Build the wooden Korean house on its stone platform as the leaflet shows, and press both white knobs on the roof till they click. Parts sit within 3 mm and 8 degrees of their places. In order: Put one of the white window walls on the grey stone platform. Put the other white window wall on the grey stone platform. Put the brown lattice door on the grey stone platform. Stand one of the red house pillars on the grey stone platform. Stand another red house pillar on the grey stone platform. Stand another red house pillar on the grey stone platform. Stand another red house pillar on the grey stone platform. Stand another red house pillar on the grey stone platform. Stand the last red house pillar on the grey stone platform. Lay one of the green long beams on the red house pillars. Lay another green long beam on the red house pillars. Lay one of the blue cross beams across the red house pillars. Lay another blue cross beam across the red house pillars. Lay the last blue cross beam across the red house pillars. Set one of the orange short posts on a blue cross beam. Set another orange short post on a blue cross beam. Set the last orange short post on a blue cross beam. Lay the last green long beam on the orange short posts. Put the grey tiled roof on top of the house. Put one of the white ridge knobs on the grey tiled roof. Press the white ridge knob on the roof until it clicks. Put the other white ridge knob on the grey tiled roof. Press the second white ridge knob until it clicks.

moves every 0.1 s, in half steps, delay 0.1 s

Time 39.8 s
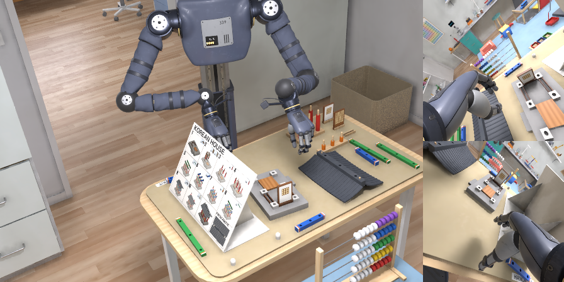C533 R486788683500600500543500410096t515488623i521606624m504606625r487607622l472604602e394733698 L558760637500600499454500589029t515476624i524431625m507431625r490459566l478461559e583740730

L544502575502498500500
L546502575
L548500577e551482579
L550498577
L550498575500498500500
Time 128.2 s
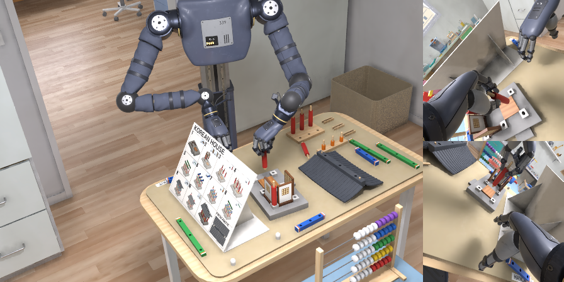C533 R486788683500600500543500410096t515488623i521606624m504606625r487607622l472604602e394733698 L525769642500600500595500530012t515466624i524438625m506440624r490458558l478459553e571741720

L482520435500518500500
L494520432498510500500e482456437
L502520436e485458445
L504522460
L501524488
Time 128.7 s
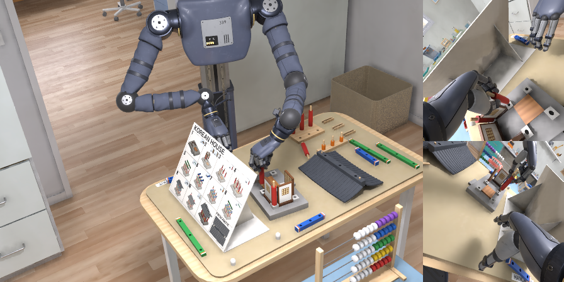C533 R486788683500600500543500410096t515488623i521606624m504606625r487607622l472604602e394733698 L522775624500600500598500520012t515466624i524438625m506440624r490458558l478459553e564731703

L500514500t500495498m500501500
L500504502t500496499i499503499
Lr500500501l501501501
hold
hold
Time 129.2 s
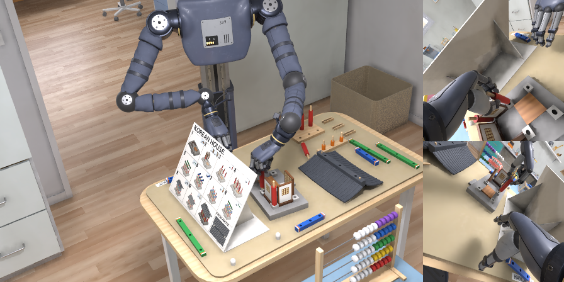C533 R486788683500600500543500410096t515488623i521606624m504606625r487607622l472604602e394733698 L522777624500600500598500520012t515466624i523438625m506440625r490458558l479459553e562730702

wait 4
L502500500
L504500498
L506502498
L506502498
L506504498
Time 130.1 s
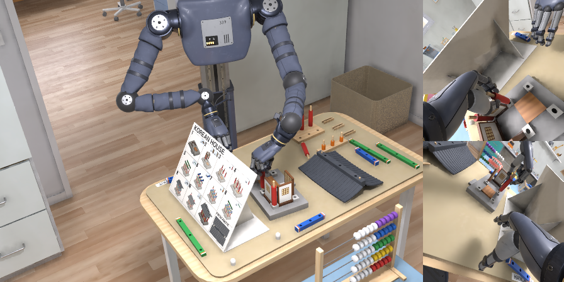C533 R486788683500600500543500410096t515488623i521606624m504606625r487607622l472604602e394733698 L522777624500600500598500520012t515466624i523438625m506440625r490458559l479459554e563730702

L504506500498500500500
L502506500
L500504500
L500502500
hold
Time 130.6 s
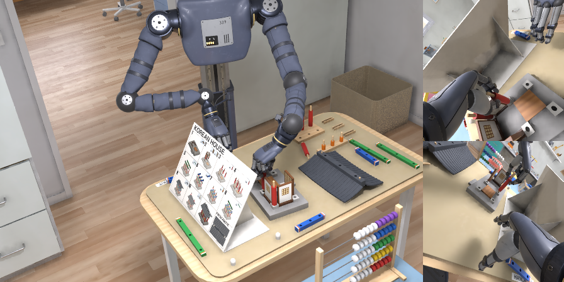C533 R486788683500600500543500410096t515488623i521606624m504606625r487607622l472604602e394733698 L523779623500600499598500520012t515466624i523438625m506440625r490458559l479459554e563731702

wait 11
L498500500
L496500500
L498502500
L500504500
L500504500
